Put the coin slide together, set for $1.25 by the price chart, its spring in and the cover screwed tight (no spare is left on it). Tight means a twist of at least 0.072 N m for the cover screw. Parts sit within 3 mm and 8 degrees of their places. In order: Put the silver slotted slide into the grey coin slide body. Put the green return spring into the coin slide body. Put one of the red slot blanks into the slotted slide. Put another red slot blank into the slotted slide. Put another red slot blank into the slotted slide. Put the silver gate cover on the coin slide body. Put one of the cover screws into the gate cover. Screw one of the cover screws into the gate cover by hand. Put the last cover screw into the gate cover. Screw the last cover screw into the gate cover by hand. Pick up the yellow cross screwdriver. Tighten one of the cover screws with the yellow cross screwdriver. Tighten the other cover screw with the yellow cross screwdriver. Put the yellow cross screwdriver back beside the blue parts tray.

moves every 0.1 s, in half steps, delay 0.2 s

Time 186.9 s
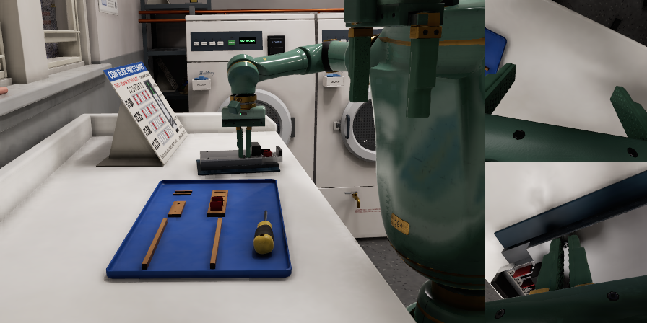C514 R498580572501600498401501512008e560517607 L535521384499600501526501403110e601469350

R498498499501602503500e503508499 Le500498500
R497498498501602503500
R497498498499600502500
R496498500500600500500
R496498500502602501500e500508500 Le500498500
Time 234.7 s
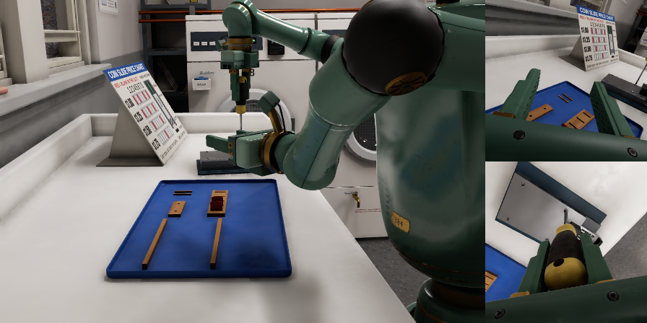C514 R497545591498600500561501579033e563515608 L488548474436501577577499564058e535504374

R500504500500536500500
hold
R501504503
hold
hold
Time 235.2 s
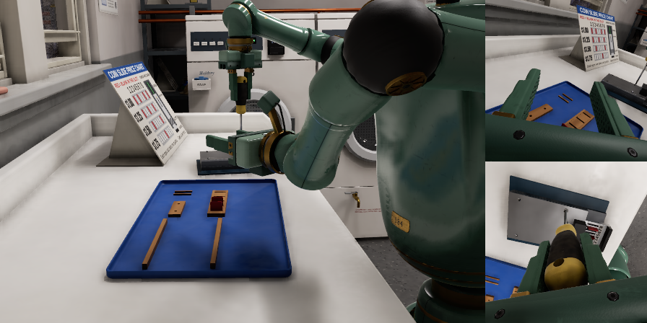C514 R497545591498600501583501556033e562515608 L488548474436501577577499564058e535504374

R500502500500500500500
R500502500500498500500
R500500500500496500500
R500500500500494500500
hold
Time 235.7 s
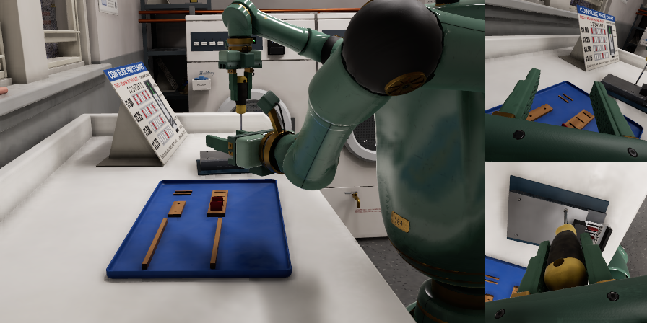C514 R497545591498600500583501556033e563515608 L488548474436501577577499564058e535504374

R500498500
hold
R500494500
hold
R502494501
hold
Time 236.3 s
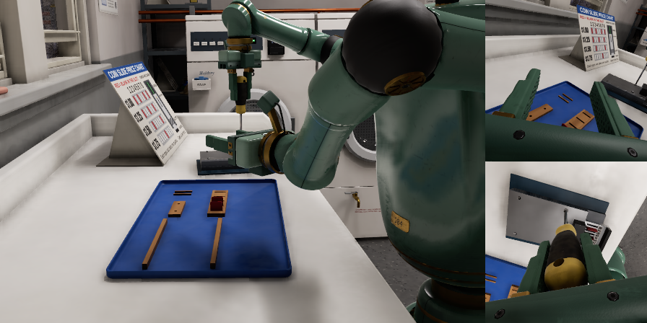C514 R497545591499600500581501558033e562515608 L488548474436501577577499564058e535504374

hold
hold
R501484498e498488499
R501472498e497478498
R500466493
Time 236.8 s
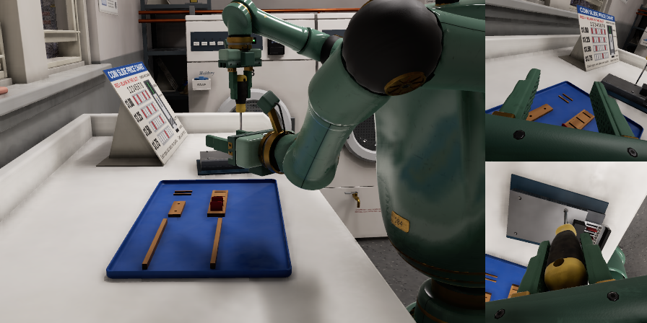C514 R497544591498600500581501558033e562515608 L488548474436501577577499564058e535504374

R498470484
R494470472500498500500
R493472460
R489476443
R485480431
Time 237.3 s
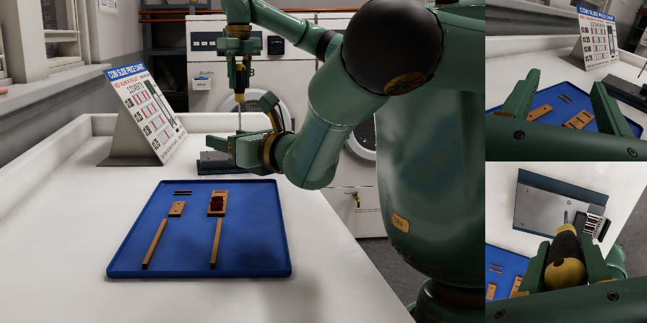C514 R496537588498600500581501558033e559511607 L488548474436501577577499564058e535504374

R484486425500498500500
R487490425
R487492425498498499500
R488494423
R488496423e447496475 Le500502500
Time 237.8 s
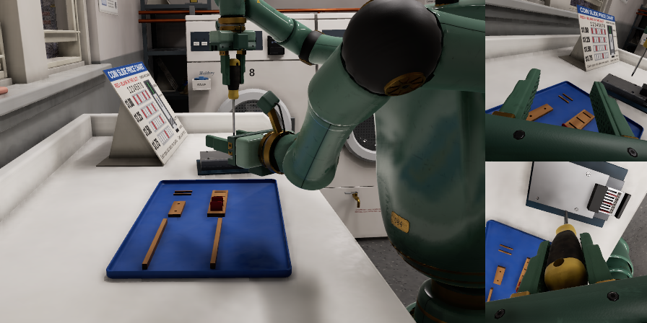C514 R492532571498600501580501560033e547511604 L488548474436501577577499564058e535504374

R488498423e450488477
R489498424e451490473
R489502424497498501500e452494471
R489504424e453492470
R489504424500498500500e450488463
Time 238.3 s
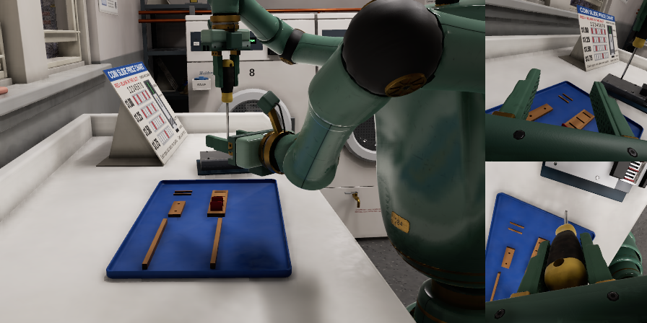C514 R489532549499600500580501560033e533510598 L488548474436501577577499564058e535504374

R492504424e453486462
R492506424e457484463
R492506424497498501500e456488457
R493506422e454498454
R493506422e453502448
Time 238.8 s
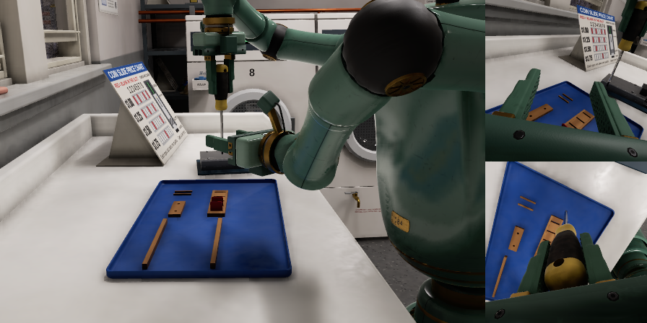C514 R486533529499600501579500561033e520507588 L488548474436501577577499564058e535504374

R497508424e455502445
R498508422
R500508422498498499500
R500508422
R502510423
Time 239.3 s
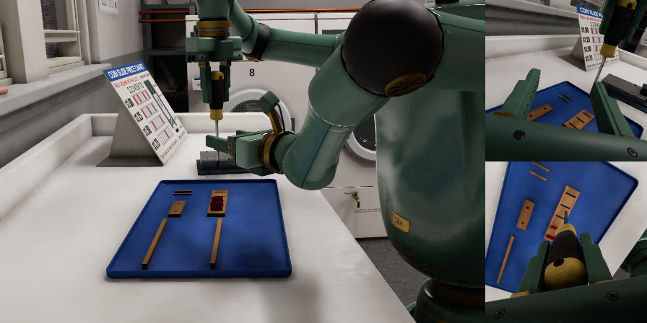C514 R485536508499600500579501562033e508507574 L488548474436501577577499564058e535504374

R507512423499498502500
R507512426
R511510428
R514510430
R517510440e486500451
